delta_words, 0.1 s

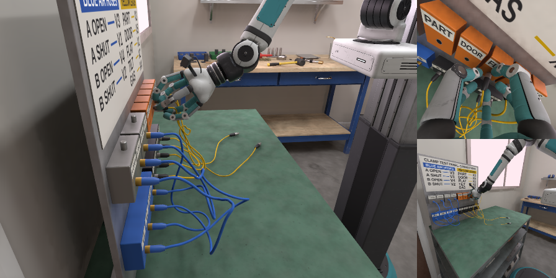R -120 245 694, -86 50 -9, 5 27 96, 37, tips 0 -26 147, 27 -8 147, 16 22 147, -16 22 147, -26 -9 146. Base. Camera 520, 0 45 90, 100 -1 0

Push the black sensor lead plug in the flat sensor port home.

R down 1 away 1 tipaway 0 close 9t500506500i495501500m497496500r503496500l504502500 B500500500
